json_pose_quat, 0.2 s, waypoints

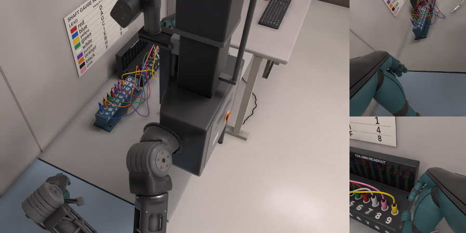R 441 -646 121, -3 52 -86, 99 11 3, 12, tips 18 28 106, 17 66 108, 7 43 74, -10 40 66. L 254 397 228, -1 0 -100, -64 77 0, 96, tips 15 12 123, 21 -106 124, 4 -106 125, -13 -107 122. Base. Camera -213 666 1148, 26 -60 -76, -90 -44 3
{"right": {"position": [0.441, -0.646, 0.121], "rotation": [0.189, -0.640, -0.720, -0.191], "gripper": 0.012, "thumb": [0.018, 0.028, 0.106], "index": [0.017, 0.066, 0.108], "middle": [0.007, 0.043, 0.074], "ring": [-0.010, 0.040, 0.066]}, "left": {"position": [0.254, 0.397, 0.228], "rotation": [0.002, 0.341, -0.940, -0.002], "gripper": 0.096, "thumb": [0.015, 0.012, 0.123], "index": [0.021, -0.106, 0.124], "middle": [0.004, -0.106, 0.125], "ring": [-0.013, -0.107, 0.122]}, "base": [0.000, 0.000, 0.000]}

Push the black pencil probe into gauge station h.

{"right": {"position": [0.444, -0.650, 0.114], "rotation": [0.160, -0.624, -0.746, -0.168], "index": [0.017, 0.067, 0.107], "ring": [-0.010, 0.040, 0.065]}, "left": {"position": [0.255, 0.396, 0.228]}}
